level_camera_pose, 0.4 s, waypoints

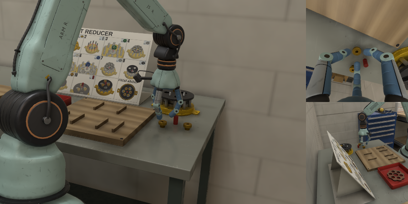R 54 359 1002, 0 100 1, 45 -1 89, 37, tips 0 -26 147, 23 13 147, -23 14 147. Base. Camera 409, 2 31 95, 100 -6 0
R513590500500600501545499589037t500500500i500500500m500500500 B500500500

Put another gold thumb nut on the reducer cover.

R513596500500600501545499589030t500506500i496497500m505497500
